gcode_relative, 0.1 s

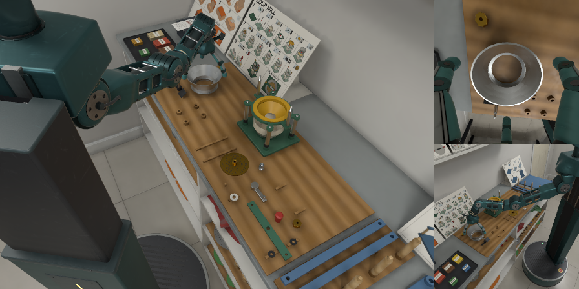R 703 -144 100, 0 0 -100, -97 -23 0, 148, tips 0 -93 147, 81 46 147, -81 47 147. Base. Camera -348 -338 864, 65 8 -76, 13 -99 0

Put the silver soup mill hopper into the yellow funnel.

G91 G1 X-0.5 Y-0.2 Z-8.0
